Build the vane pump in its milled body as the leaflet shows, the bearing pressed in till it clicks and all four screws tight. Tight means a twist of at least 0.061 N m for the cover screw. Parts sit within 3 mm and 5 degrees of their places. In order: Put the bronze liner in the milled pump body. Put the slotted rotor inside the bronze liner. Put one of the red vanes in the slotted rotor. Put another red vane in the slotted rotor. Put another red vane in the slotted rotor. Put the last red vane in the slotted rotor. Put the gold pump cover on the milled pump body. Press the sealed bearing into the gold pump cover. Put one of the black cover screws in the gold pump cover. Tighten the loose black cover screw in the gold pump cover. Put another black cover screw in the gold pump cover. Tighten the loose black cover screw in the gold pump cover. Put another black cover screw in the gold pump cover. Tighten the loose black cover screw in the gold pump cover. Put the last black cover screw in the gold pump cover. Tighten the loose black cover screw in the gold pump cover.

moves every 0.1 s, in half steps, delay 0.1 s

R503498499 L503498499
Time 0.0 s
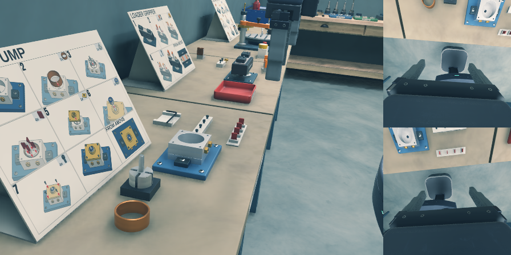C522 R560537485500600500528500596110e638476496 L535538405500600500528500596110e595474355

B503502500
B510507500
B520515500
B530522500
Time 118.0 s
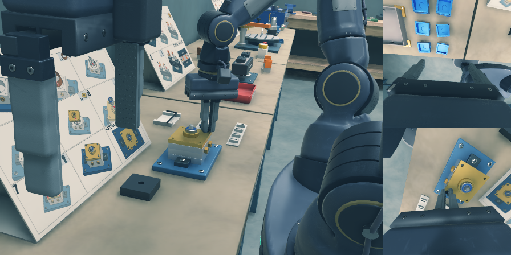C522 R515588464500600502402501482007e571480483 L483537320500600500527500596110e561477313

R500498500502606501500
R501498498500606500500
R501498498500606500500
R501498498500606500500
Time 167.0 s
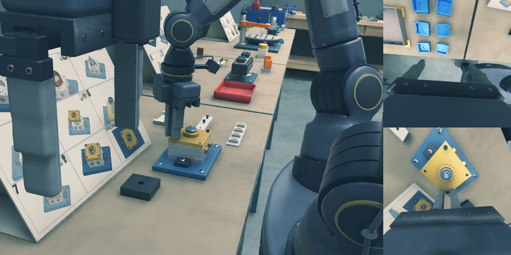C522 R494588451498600498567500426014e553476458 L483537320500600500527500596110e561477313

R502498501500392500500
R503498499500392500500
R503500499500394500500
R504500500498392499500
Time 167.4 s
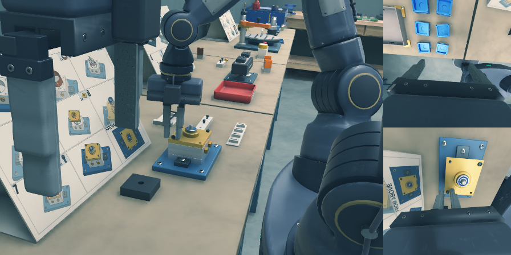C522 R494588451500600498600500499014e552478464 L483537320500600500527500596110e561477313

R504500500498392499500
R504500500500392500500
R502498501500392500500
R502498501500392500500
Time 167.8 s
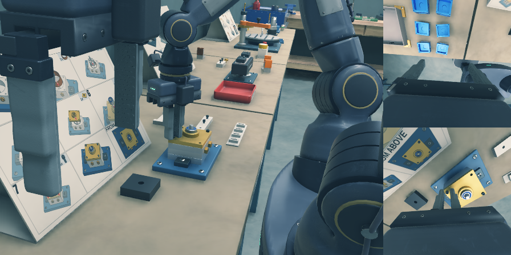C522 R495588451502600499569499573014e551480469 L483537320500600500527500596110e561477313

R503500502500392500500
R504500500500392500500
R503498499500392500500e499512525
R503498499500390500500
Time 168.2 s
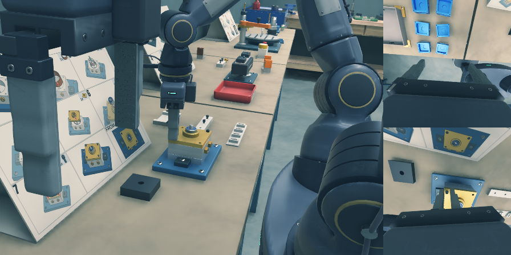C522 R495588451503600501493500600014e551481473 L483537320500600500527500596110e561477313

R503500502500392500500
R502498501500394500500
R502498501500392500500
R502498501500390500500
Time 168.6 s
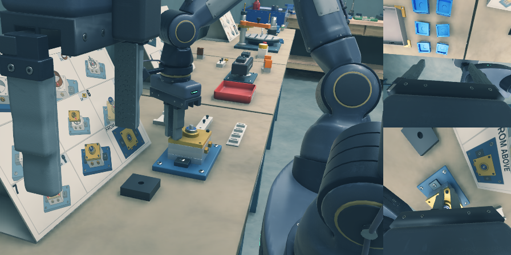C522 R495588451501600502422500563014e551484478 L483537320500600500527500596110e561478313

R502498501500392500500
R503498499500390500500
R501500498500390500500
R501500498500390500500
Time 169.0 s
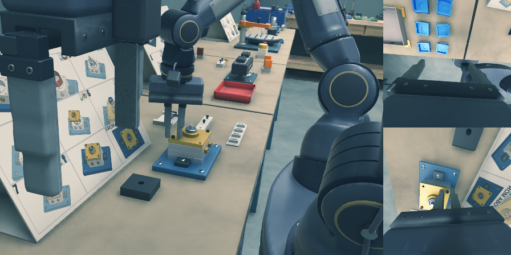C522 R495588451500600503401500486014e551486482 L483537320500600500527500596110e561478313

R500498500500390500500
R502498501500394500500
R502500501500392500500e500520531
R500500500500390500500
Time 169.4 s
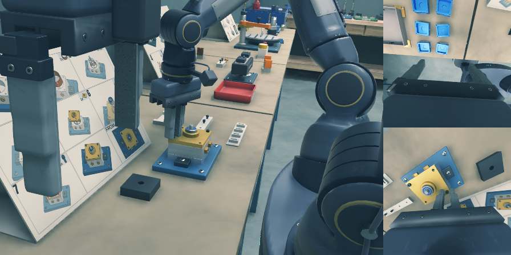C522 R495588451498600502443500418014e551488487 L483537320500600500527500596110e561477313

R500500500500392500486
R503498499500394500500
R503500499500404500500
R503500499500482500500
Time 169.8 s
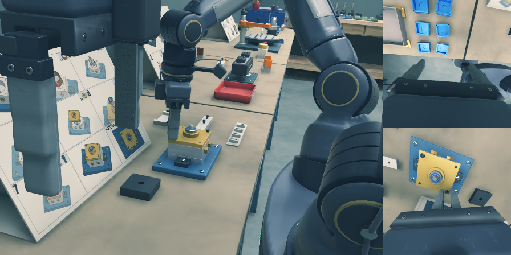C522 R495588451497600500521500402014e551493493 L483537320500600500527500596110e561477313

R502500501500566500500
R502500501500602500500
R502500501500608500500
R502500501500608500500
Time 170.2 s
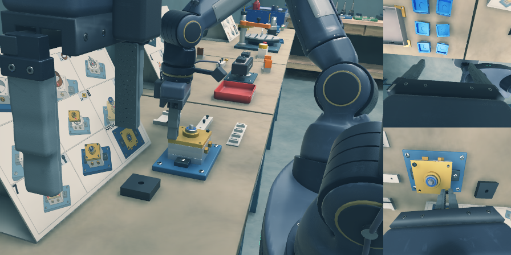C522 R495588451498600500476500403007e551491491 L483537320500600500527500596110e561477313

R502500501500608500500
R502500501502608501500
R502500501502610501500
R502500501500606500500
